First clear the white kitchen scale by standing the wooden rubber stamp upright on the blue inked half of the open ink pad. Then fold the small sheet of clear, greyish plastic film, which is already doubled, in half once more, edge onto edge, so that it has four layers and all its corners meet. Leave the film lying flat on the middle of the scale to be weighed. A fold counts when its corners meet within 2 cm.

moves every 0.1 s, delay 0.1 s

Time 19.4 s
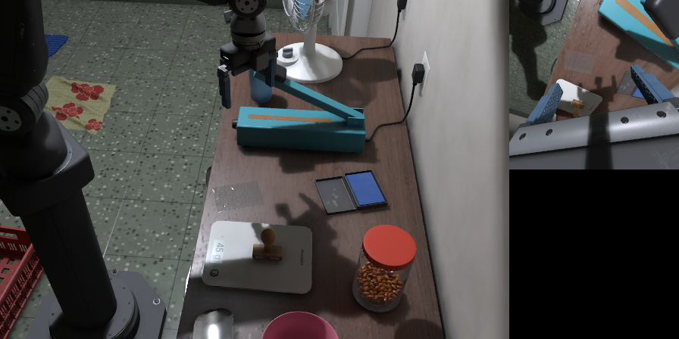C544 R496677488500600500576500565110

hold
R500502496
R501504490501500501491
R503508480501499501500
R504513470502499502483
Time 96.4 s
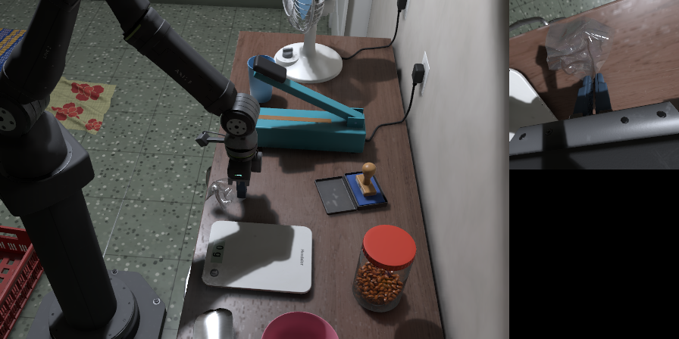C544 R492733468500600500509500600006

R500500500500500500497
hold
hold
hold
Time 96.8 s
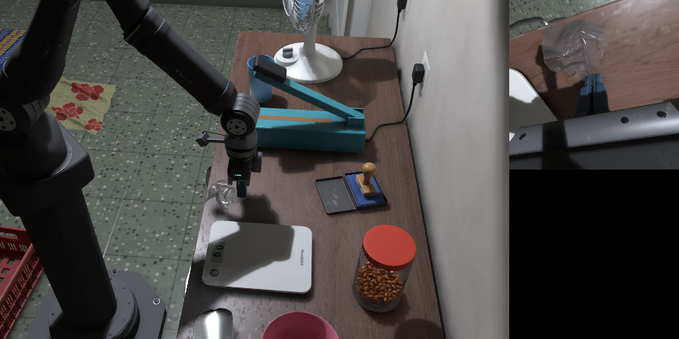C544 R492733468500600500509500600001

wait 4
R501500499500502500500
R501500498500505500500
R502500497500509500500
R502499495500512500500
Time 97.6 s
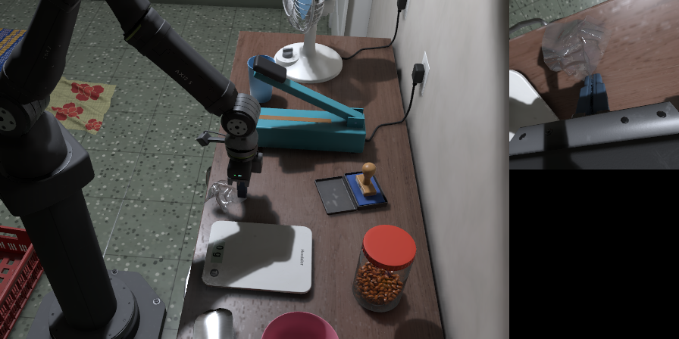C544 R493733467500600500514500599001

R503499494500516500500
R503500493500518500500
R502500493500519500500
R501500493500518500500
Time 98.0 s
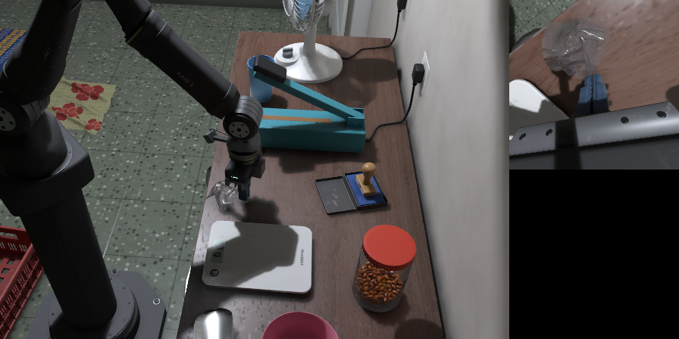C544 R494733465500600500536500593001

R501500494500519500500
R501500494500519500500
R500500494500519500500
R499500494500518500500
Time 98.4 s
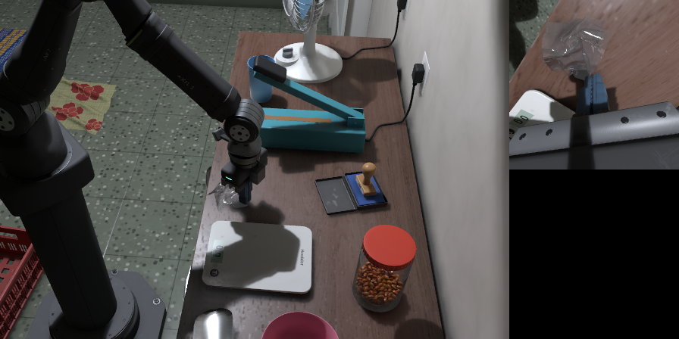C544 R494733462500600500559500580001

R499500494500519500500
R500500494500518500500
R500500494500517500500
R500500495500515500500
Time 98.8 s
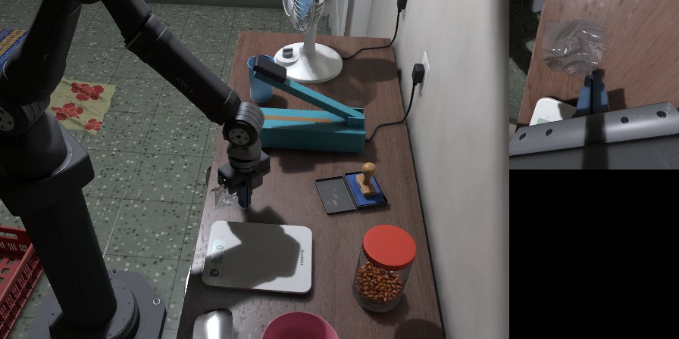C544 R494733459500600500578500562001

R500500496500511500500
R500500497500507500500
hold
hold
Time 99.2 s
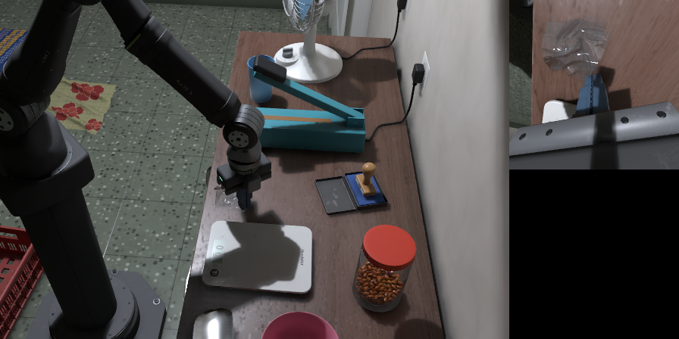C544 R494733458500600500587500550001

hold
R500500500500500500512
hold
hold
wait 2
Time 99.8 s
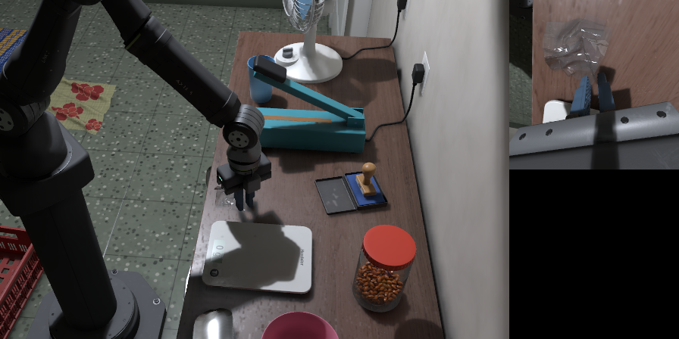C544 R494733458500600500587500550013

hold
R501498498
R503494494
R504491493500503500503
R502489496500508500500
R499485500500517500508
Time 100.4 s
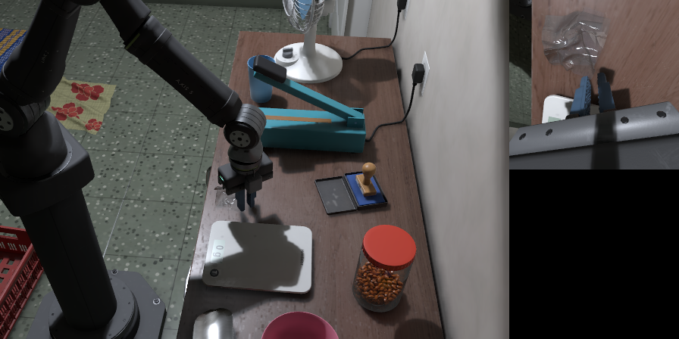C544 R495731456500600500587500549013

R495480504500525500500
R492479507500532500505
R490482508500536500500
R491488507500537500500
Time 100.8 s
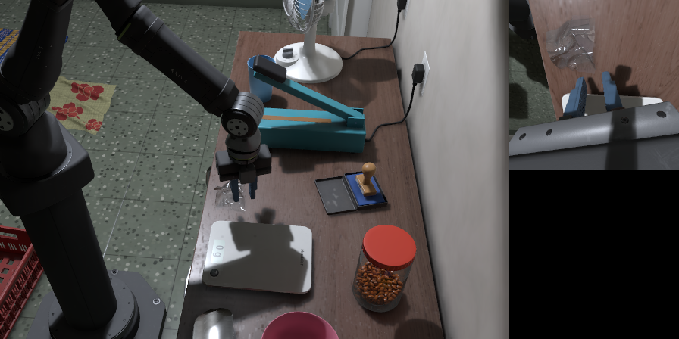C544 R493724457500600500598500518026

R492493506500537500500
R493496505500538500505
R493498505500539500500
R492499505500537500503
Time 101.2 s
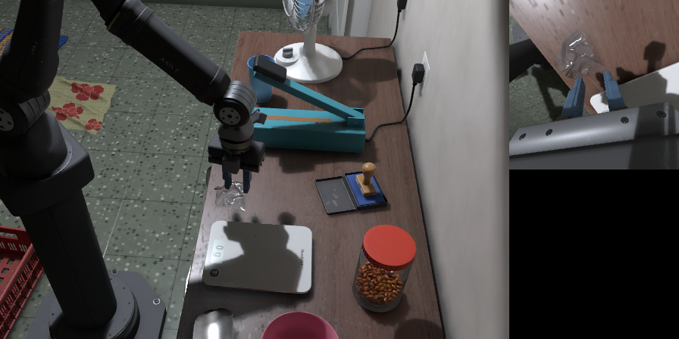C544 R490720460500600500594500465031

R492500506500537500500
R492500506500537500506
R492500506500537500500
R492500505500536500500
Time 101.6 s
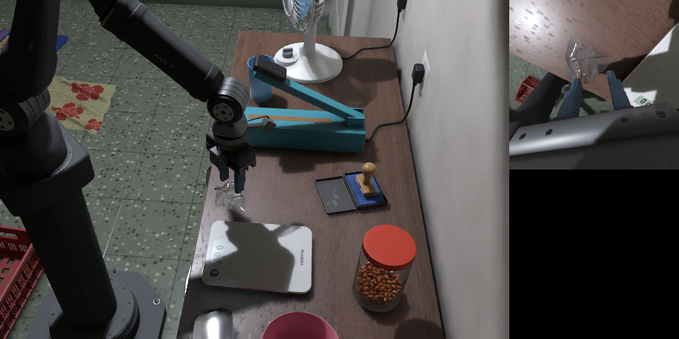C544 R487720462500600500562500422040

R493500505500533500500
R494500504500527500500
R496500503500519500500
R498500501500511500500
